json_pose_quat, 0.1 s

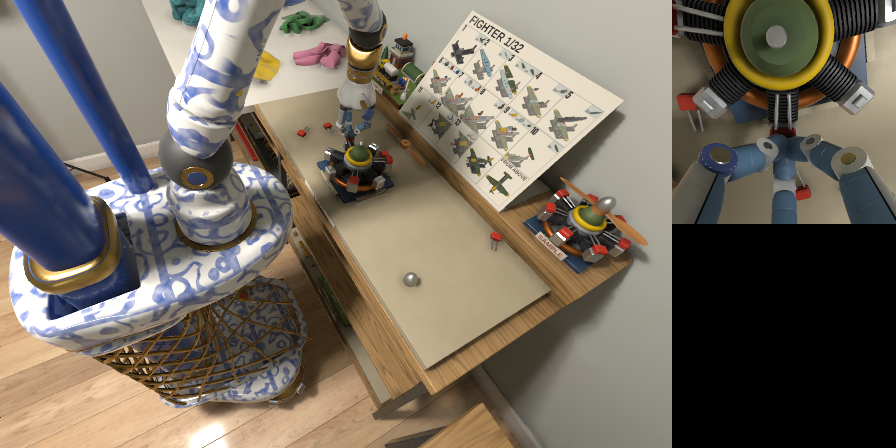R 440 117 938, 1 0 -100, -71 71 0, 0, tips 0 -4 145, 3 6 145, -9 6 148. Base. Camera 37 -445 1451, 35 49 -80, 88 -47 10
{"arm": {"position": [0.440, 0.117, 0.938], "rotation": [0.003, -0.382, 0.924, 0.000], "gripper": 0.000, "thumb": [0.000, -0.004, 0.145], "index": [0.003, 0.006, 0.145], "middle": [-0.009, 0.006, 0.148]}, "base": [0.000, 0.000, 0.000]}

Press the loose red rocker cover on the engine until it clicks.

{"arm": {"position": [0.440, 0.123, 0.944], "rotation": [-0.001, -0.382, 0.924, -0.002], "thumb": [0.000, 0.004, 0.141], "index": [-0.008, -0.004, 0.138], "middle": [0.009, -0.005, 0.137]}}
